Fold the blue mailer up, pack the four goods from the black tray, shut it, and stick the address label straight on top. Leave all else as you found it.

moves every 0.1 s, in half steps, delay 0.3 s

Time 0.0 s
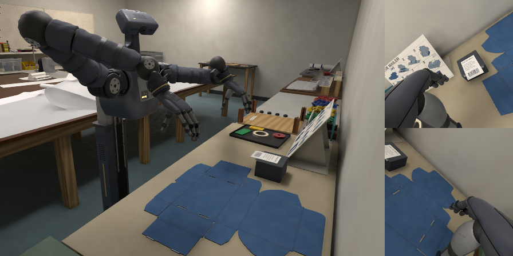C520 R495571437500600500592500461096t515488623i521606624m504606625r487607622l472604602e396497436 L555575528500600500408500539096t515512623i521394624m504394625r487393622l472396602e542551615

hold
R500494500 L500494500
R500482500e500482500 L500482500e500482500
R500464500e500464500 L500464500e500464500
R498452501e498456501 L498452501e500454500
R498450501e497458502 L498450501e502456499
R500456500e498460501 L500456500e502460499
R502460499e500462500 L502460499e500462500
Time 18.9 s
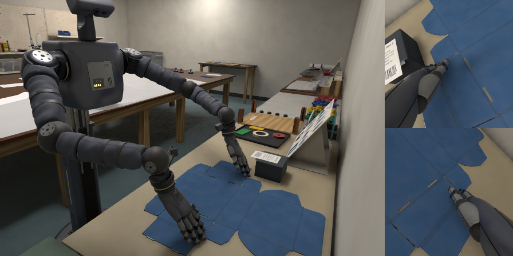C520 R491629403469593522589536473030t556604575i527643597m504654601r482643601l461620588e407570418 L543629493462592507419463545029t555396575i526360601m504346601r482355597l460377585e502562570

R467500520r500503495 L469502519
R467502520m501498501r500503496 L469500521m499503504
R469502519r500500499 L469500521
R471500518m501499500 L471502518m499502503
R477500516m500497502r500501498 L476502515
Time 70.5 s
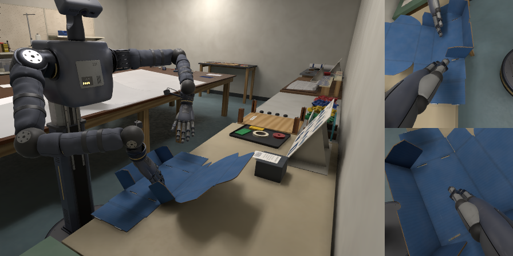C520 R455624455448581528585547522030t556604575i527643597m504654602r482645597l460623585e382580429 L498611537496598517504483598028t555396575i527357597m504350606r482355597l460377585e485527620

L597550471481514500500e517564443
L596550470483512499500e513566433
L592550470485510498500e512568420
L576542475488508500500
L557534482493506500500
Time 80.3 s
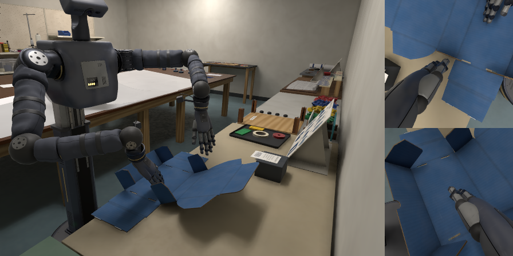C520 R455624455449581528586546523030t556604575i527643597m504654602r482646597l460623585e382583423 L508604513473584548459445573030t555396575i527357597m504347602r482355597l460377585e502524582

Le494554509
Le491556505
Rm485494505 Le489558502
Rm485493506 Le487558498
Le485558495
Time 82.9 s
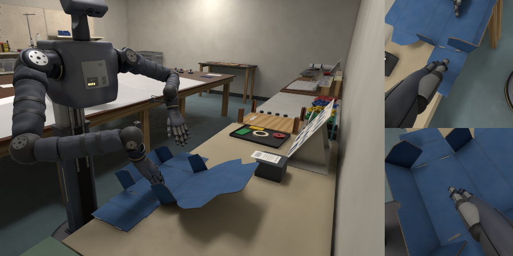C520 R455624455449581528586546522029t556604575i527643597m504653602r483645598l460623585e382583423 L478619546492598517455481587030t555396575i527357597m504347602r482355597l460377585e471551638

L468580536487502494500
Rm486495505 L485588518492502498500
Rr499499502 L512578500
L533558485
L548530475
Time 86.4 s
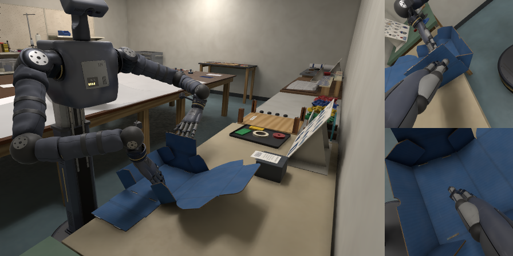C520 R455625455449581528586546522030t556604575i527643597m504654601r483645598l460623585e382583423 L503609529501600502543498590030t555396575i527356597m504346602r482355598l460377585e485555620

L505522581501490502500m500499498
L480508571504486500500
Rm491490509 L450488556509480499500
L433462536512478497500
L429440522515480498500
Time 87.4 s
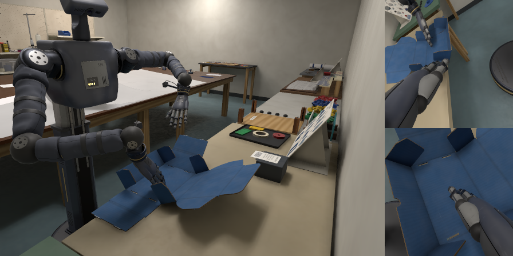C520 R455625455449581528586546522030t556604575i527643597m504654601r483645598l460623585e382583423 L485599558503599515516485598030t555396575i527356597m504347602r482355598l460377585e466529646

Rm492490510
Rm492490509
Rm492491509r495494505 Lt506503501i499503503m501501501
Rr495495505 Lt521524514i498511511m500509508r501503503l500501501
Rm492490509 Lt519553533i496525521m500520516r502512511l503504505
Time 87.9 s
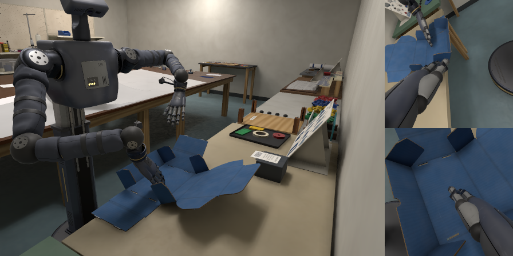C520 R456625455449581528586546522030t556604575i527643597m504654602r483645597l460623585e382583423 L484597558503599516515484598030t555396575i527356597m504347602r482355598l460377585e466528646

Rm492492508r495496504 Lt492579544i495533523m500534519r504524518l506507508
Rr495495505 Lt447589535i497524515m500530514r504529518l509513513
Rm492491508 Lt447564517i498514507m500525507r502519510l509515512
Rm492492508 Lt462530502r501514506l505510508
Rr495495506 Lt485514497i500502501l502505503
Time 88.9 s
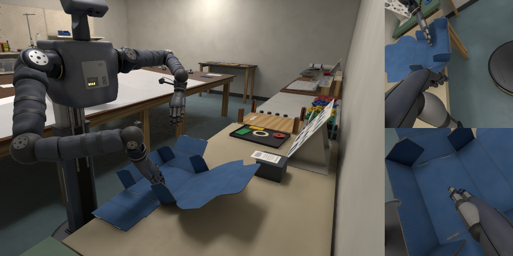C520 R455625455449581528586546522030t556604575i527643597m504654601r483645597l460623585e382583423 L484596557502599516513484598096t516512623i521394624m504394625r487393622l472396602e467529646

Rm493489510 L516470406502464503500e567560429
Rm493491509 L511486407502462503500l500500501e565556418
L505504408502462503500e556560412
Rr494495504 L500518408502462503500e548558410
Rm493490510r494495504 L493526411501464502500
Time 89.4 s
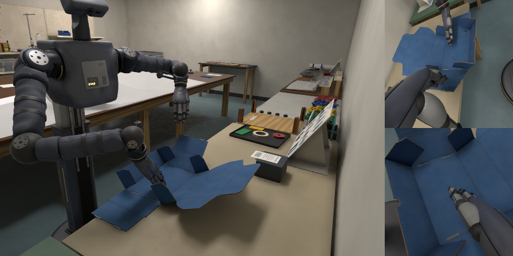C520 R456625455449582528586546522030t556604575i527643597m504654601r483645598l460623585e382583423 L487587536494598517484482597096t515512623i521394624m504394625r487393622l472396603e482545629

L484528416501464502500
Rm494488511r494494505 L475528421502462503500
Rm494489511 L470528424500462504500
Rr494494506 L467530426500464504500
Rm494488511r494495505 L464536429502464503500
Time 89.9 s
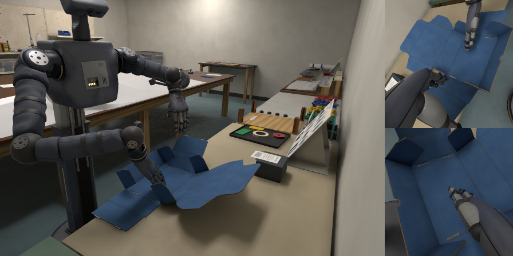C520 R456625455449581528586546522030t556604575i527643597m504654601r483645597l460623585e382583423 L482592513486598515452480585096t515512623i521394624m504394625r487393622l472397603e492559604

Rm494489511 L459550433502464503500
Rr493495505 L452564440501464502500
L448574450501466502500
Rr493494506 L448582457501468502500
Rm494490510r493495505 L461584470501476502500e466544467
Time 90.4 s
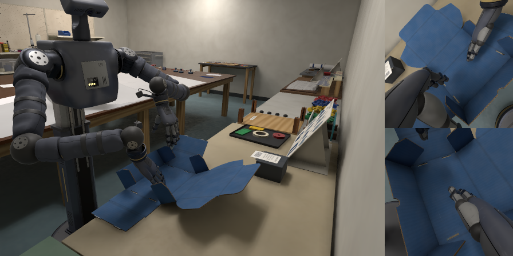C520 R456625455449581528586546522030t556604575i527643597m504653602r483644598l460623585e382583423 L472602497479597511429477567096t515512623i521394624m504394625r487393622l472397603e491569585

L477580481501486502500
L497566488
Rm494491509 L510550489
L523530488
L530514484
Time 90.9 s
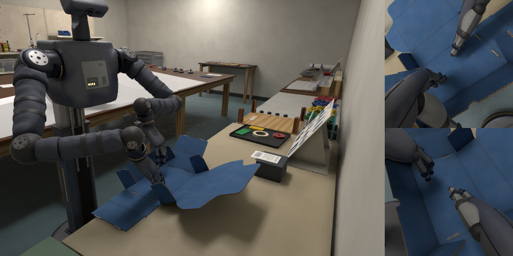C520 R456625455449581528586546522030t556604575i527643597m504654602r483645598l460623585e382583423 L461624489476597507417476549096t515512623i521394624m504394625r487393622l472397603e481583573

Rm494491508 L535504481
Rr492495505 L536502478
L539506479500498500500
Rm495489510 L539508479t501491503
Rm495488511r492495505 L532516483t501490504
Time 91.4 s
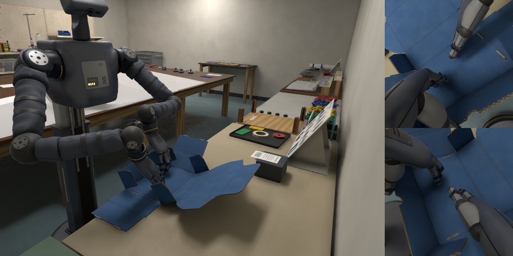C520 R455625455449581528586546522030t556604575i527643597m504654601r483645597l460623585e382583423 L467627485475597507417475550096t514519620i521394624m504394625r487393622l472397603e482582572

Rr492495504 L520524490t501492503
Rm495488511 L509524495t500494502e501500502
Rm495489511 L506524499t500491503
Rr492494505 L508524498t501489504
Rm496488512 Lt501488504
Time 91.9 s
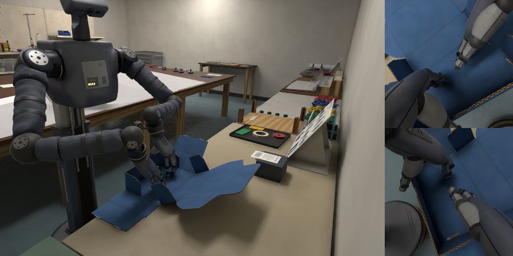C520 R455625455449581528586546522030t556604575i527643597m504654600r482645597l460623585e382583423 L471628482476597506417476550096t515517621i521394624m504394625r487393622l472397603e482582570

Rr493494506 Lt501487504
Rm496487513r493493507 Lm500500501
Lt500487504
R490518495m496487513 Lt500488504
R490498495
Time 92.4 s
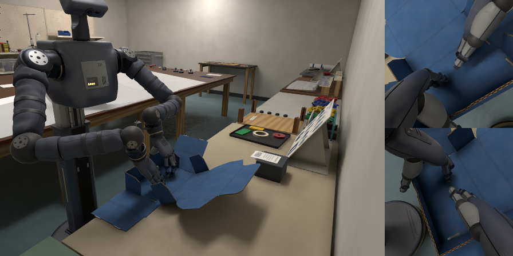C520 R455625455449581528586546522030t556604575i527643597m504654600r482645596l460623585e382583423 L471629482477597505416477550096t515514622i521394624m504393625r487393622l472397603e482582570

R491470489m497487513r494493507 Lt501487504
R492444484r496495505 Lt501487504m501500501
R502426473m501501499r504503498
R506424464m503510491r507505495
R518448456507496496500m504511490r507505495 Lm501504501
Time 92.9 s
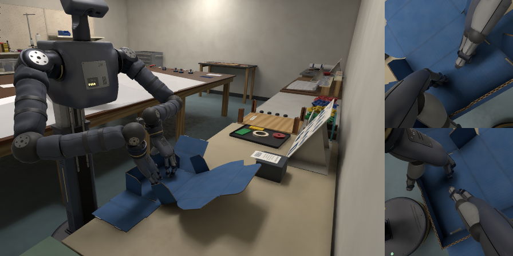C520 R453619454443577528582553522024t556604575i527643597m500643613r475639603l460623585e384581422 L472629482477597505416478550096t515513623i521394624m504393625r487393622l472397603e482582570

R531484458515492482500 Lt500492502m501505501
R537506461521490473500m501503496 Lt499494501
R534512468522490470500m500503496 Lm500506501
R533512473521490469500m500502497 Lt499495501m500506502
R529512475521490469500m500502498 Lt499497501m500506502
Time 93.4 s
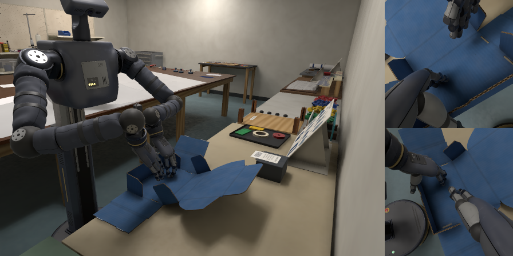C520 R457606445447579531584546529029t556604575i527643597m504653603r482645598l460623585e386575418 L472629481478597505416478550096t516508624i521394624m504391625r487393622l472397603e482582570

R528512476521490469500 Lt499498501
R528514476520490471500m500502498 Lt499497500
R529516478520490471500m500502498 Lt499496501
R529518478521490469500 Lm500507502
R529520478521490469500 Lt500491503
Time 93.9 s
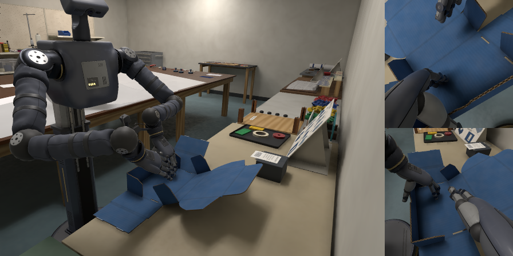C520 R466609438469584544589510544030t556604575i527643597m504654601r483645598l460623585e385578421 L472629481478597505416479550096t515513623i521394624m504392625r487393622l472397603e482582570

R529522478522488470500m500499500 Lt500491503
R529524478520488471500m500499501
R529530478519490470500m500499501
R524538481516492476500m500499501 Lt500493502
R518546487511494484500
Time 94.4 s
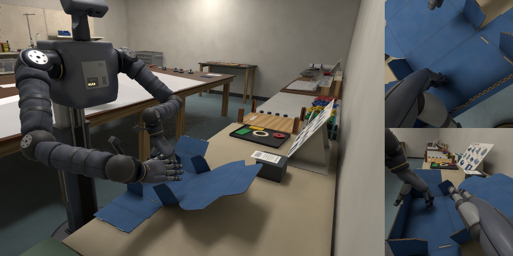C520 R473613434486581557583478551030t556604575i527643597m504654601r483645598l460623585e390580424 L472629481478597505416478550096t514512623i521394624m504395626r487393622l472397603e482582570

R514550492507496489500 Lm499503501
R503548498505498492500 Lt500495501m499502501
R487542506
R477534512
R473526514 Lt499497501m499500501
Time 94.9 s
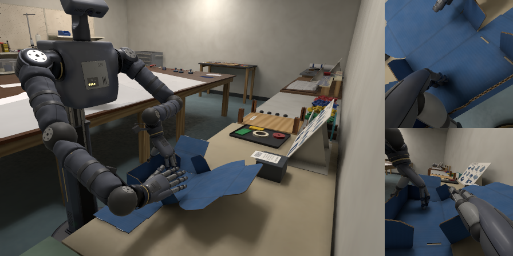C520 R477624431497575566574457552029t556604575i527643597m504653602r483645598l460623585e406574429 L472629481478597505416479550096t515510624i521394624m504395625r487393622l472397603e482582570

R473516514497500499500 Lt499498500
R472514519497502499500 Lm499499501
R469514521495502499500 Lt500498500
R468512524492502495500e426536501 Lm499498501
R467514527489504493500r499498503 Lm499497501
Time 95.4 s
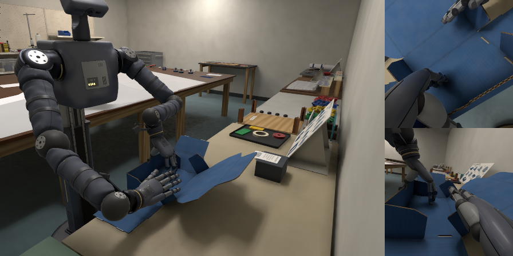C520 R471628435500576565573456552030t556604575i527643597m504653602r483646596l460623585e393584430 L472629481478598505416479550096t515508624i521394624m504396625r487393622l472397603e482582570

R469518526488504491500r499498502l500499502 Lm499496501
R471524525487504489500l500499502
R473530521486504488500r500500499l500498503 Lm499495501
R478534518483502487500r500501499l500496506
R484538512482502485500l499495506 Lm499494501
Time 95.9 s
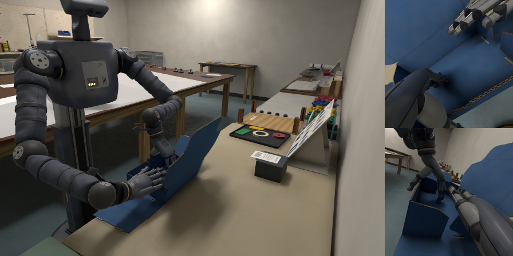C520 R463630441511583555570454555030t556604575i527643597m504653602r482644599l460626581e374593431 L472629481479598505416479550096t516508624i521394624m504396625r487393622l472397603e482582570

R491538508483502487500l500494507
R491538505488500491500l500494507 Lm498494501
R492536502492500498500l501493508 Lm498493500
Rl501493507 Lt500502500
R492534502l501496503 Lt500504500
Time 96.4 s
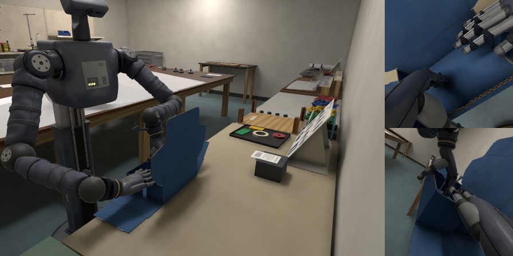C520 R461634443528587540563452561029t555605574i527643597m504653602r482645598l459624584e363596435 L472629481479598504416479550096t515508624i521394624m505396626r487393622l472397603e482582570

Rl501497502 Lm498492499
Rt504498502l501497502 Lt500502500
Rl501497502 L505514504i500508501m499505500r500509500l500507504
Rt504497502l501497502 L505500504i500512501m499511500r500512500l500510505
Rl502497501 L495486508i500511500m499512500r500511500l500510505
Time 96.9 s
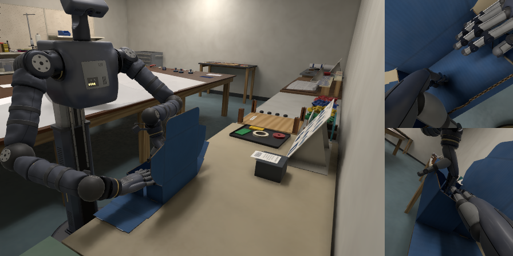C520 R461634443529588538562452562028t553605573i527643597m504653602r482645598l459623586e363597435 L472629482479598504416479550096t515514623i521394624m504395626r487393622l472397603e482582570

Rt504497502l501498500 L476472515i500507499m500512500r500511500l500505502
Rl501497501 L469454514t500494502i500500499m500501500r500504500l501500500
Rt504496504 L479432508t500473503i500506501m500503500r500503500l501500500
Rt504496505l500500499 L499420514498506501500t500493501i500502500m500503500r500503500l500503501
L524422535495514499500t500492499i500504500m500505500l500503501e530460542
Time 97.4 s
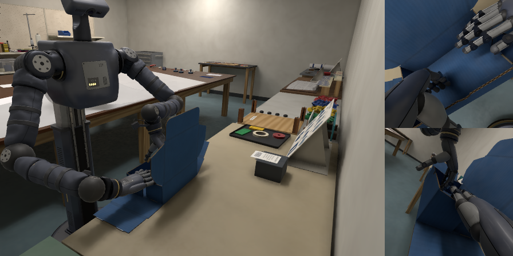C520 R461634443527588540563453561027t553606572i527643597m504653602r482645598l461621586e363597435 L469625484476597506416476549089t515512623i521409626m504408625r487409622l472409609e483581571

Rt505495505l499501499 L543434558489522497500t500499499i500499500m500501500e533454585
Rt505495505l499501500 L552448574485528495500t501480500i500510500m500507499e522454620
Rt505495506 L558462580484532496500t500500499i500501500m500502500e505454640
Rt505494506 L558470580484532496500t500493500i500503500m500503500e492446645
Rt504495506l500499502 L556476576482532494500t499506499i500496499m500498500e480440641
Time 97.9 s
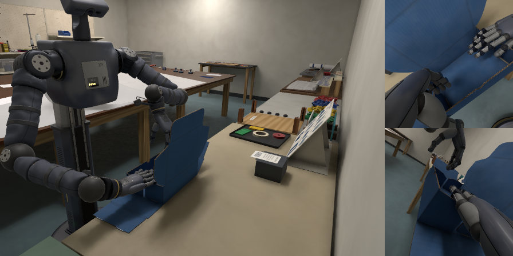C520 R460634443526588540564453561028t554606572i527643597m504653602r482645598l460622584e363596435 L473605494478598503422481560068t515495625i521412626m504411625r487413622l473411609e489574580

Rt501496506 L555482572482532494500m500499500e469434629
Rt502495506 L553486564482532494500
Rt504494506l501499502 L550488556482534494500i500499500
Rt504494506 L548490548484534496500
Rt506495504 L545492543485534495500
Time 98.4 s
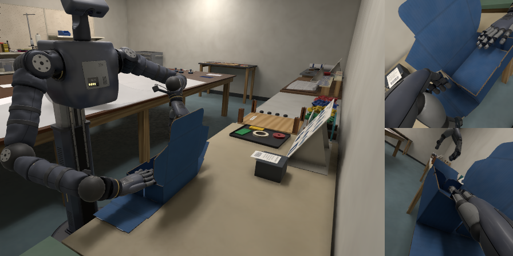C520 R460634443526588540564453561029t556604574i527643597m504653602r482645598l460622585e363596435 L488598515483598492444497583063t515492624i521414625m504414625r487413622l473411609e486559616

Rt505496503l500500501 L542494538484534493500
Rl499500501 L541494536484532493500
Rt505496503 L539496533484532493500
Rl498497503 L536498528482534494500
Rl498496504 L531502521482534494500
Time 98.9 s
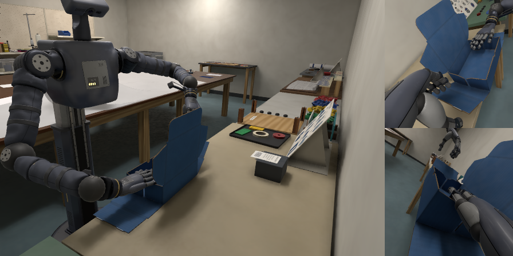C520 R461634443526588540564453561030t555604575i527643597m504653602r482645598l462624584e363596435 L500595527485597482472513595064t515493624i521413625m504414625r487413622l473411609e478545633

Rl498497503 L528508516480532494500
Rl498499501 L524516513478532495500
Rt506496503 L522526513479532496500
L520536509479532496500
Rl498499501 L521544508478530495500
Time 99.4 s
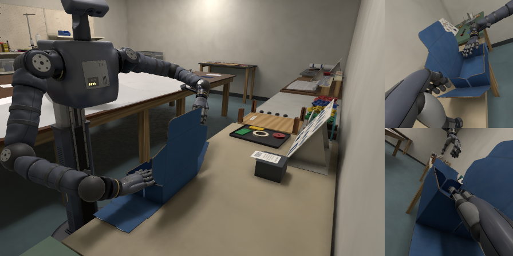C520 R461634443527588540563453561029t555604575i527643597m504653602r482645598l460623585e363596435 L509596535483593468505533594064t515493624i521413625m504414625r487413622l473411609e476548635

Rt505495504 L520552506478530495500
Rt505495504l499499501 L519560507480530494500
Rl499499501 L514568501481528495500
L506576491486520497500
Rt505495504l499498502 L494564475492512498500e508538455
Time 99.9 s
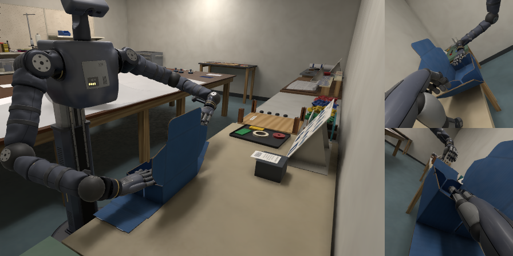C520 R460634443527588540563453561029t555604574i527643597m504653602r482645598l459624584e363596435 L513606537476587456530549582064t515493624i521413625m504414625r487413622l473411609e478558628

L481536458e505520474
Rt506495504l500498502 L474506446502502499500e503508489
R492532502498498501500t508495504l500498502 L471490445
L475476452503500498500
Rt506495504l499498502 L481460460505500497500
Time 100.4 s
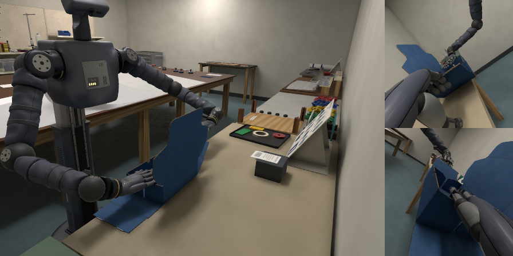C520 R461634443527588540564453561029t554604574i527643597m504653602r482645598l460623585e363596435 L512620531472583451541556572064t515493624i521413625m504414625r487413622l473411609e480570615

Rt504495505l500498502 L482452462505500497500
Rl500499502 L481456460506500499500
Rt504496504 L477462455504500500500
L477466451503500498500
Rt503496504l499498502 L475476447m500499500e512494486
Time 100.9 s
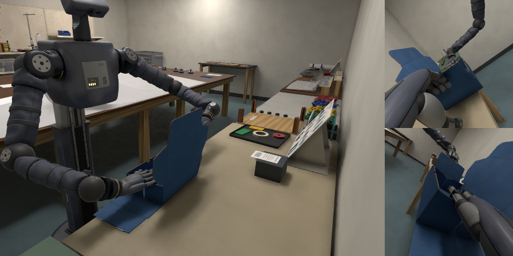C520 R461634443526588540563453561030t557604574i527643597m504653602r482645598l460622586e363596435 L504610519473585455543552574064t515493624i521413625m504414625r487413622l473411609e481568615

Rt504495505l499499501 L473486444
Rt504495505 L472496442
Rt505495504l499499501 L472502442
L473510444
L472520447
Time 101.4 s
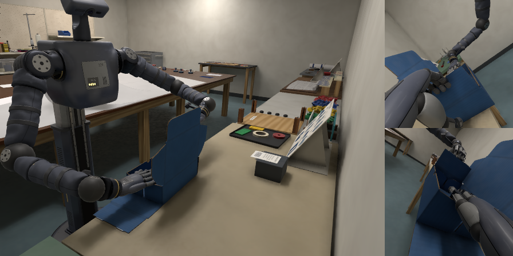C520 R460634443527588540563453561029t555604575i527643597m504653602r482645598l461623585e363596435 L497604506474586457544550575064t515493624i521413625m504414625r487413622l473411609e484568610

Rt505496504l498498501 L475532452m500499500
Rt504496504 L478544457502498499500i500497500
Rt505496504 L485550467507498496500m500498500e501512474
Rl500498502 L492550479512500493500e506500480
Rl500499502 L497542488522500489500
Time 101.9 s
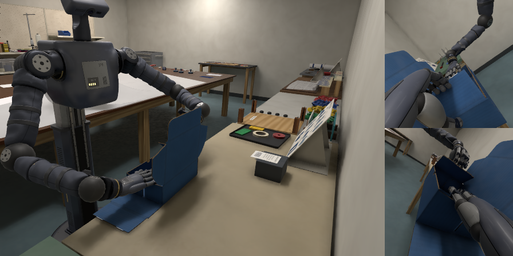C520 R460634443526588540563453561029t556604574i527643597m504653602r482645598l460622586e363596435 L490608494474586457543550575063t515493624i521415625m504414625r487413622l473411609e485573603

Rt505495505 L501534495530500484500i500501500
Rt504495505l500499502 L503526498527500483500
R494534501t504495505l500500501 L505526501520500488500m500500501
Rt504495504l501500500 L507522503513500494500
Rt504495504l500500499 L505514501m500501501
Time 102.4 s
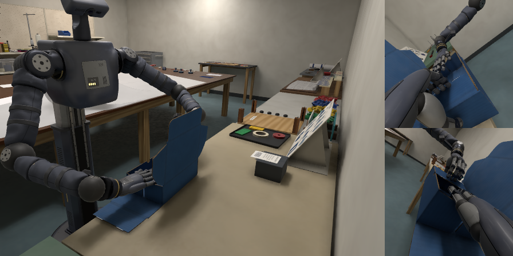C520 R460634443526588540563453561030t557604574i527643597m504653602r482645598l460622586e363596435 L488620492485595474548530583066t515493624i521413625m504412625r487413622l473411609e488571597

Rl499499501
Rt504496503l498498502 Lm500502500
Rt505496503l498499500 Lm500502500
Rt506496503l498498501 L505504497503502498500t500494500m500500499r500505500l500505500
Rl498499500 L509508495507504496500
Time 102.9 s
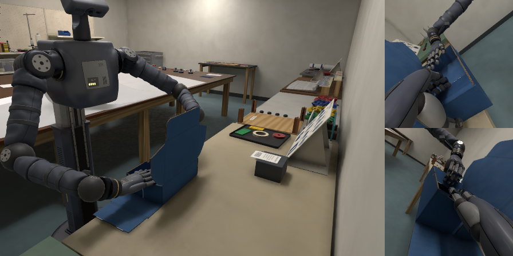C520 R461634442527588540563452562030t553604575i527643597m504653602r482645598l461623585e363596435 L489622492487597479548525584066t515493624i521413625m504412626r487413622l473411609e489570596

Rt506496502l498498501 L513510490510504494500t500495500r500505500l500504500
Rt505497502l497499499 L514512489512506493500t500496500r500500499l500504500
Rl497499499 L515514493515504493500t500496500r500499500l500505500
Rt506497502 L511512498511502495500t500496500
Rt506496502l498499499 L508510502509500495500t500496500l500504500
Rl498500498 L507508503507500496500l500504500
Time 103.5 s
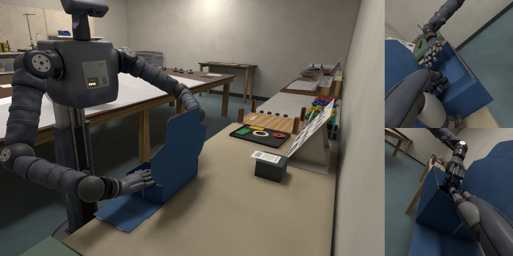C520 R461634442528588540563452562029t554604575i527643597m504653602r482645598l460623585e363596435 L491624492491599486553516583059t515486624i521413625m504412625r487417621l473418609e491569590

Rl498501497 L507508503505500497500t500497500l500504500
Rt506496503l498501496 L507508503503500498500l500504500
Rt505496504l499501497 L508508505503500498500t500497500l500505500
Rt505496504l499502496 L508508505505500497500
Rt505495504l499501496 L508506505t500498500l500499500
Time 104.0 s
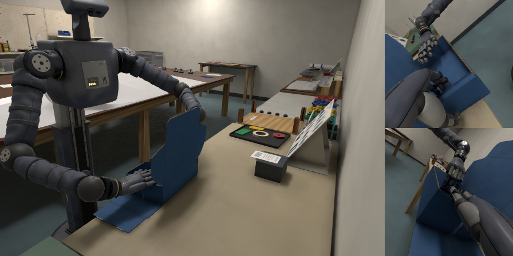C520 R460634442528588539563452562029t554604574i527643597m504653602r482645598l459624584e363596435 L492625493495600493554509584055t515481624i521412625m504412625r487416622l473424609e491568590

Rt506495504l499502495 L507506503504498500500t500498500l500499500
Rt505495504l499502495 L507506503506498499500t500498500
Rl499502495 L505504504t500498500
Rt505495505l499502495 L505504504503500498500t500498500
Rt505495505l498501495 L507504503505500497500t500498500i500501500l500501500
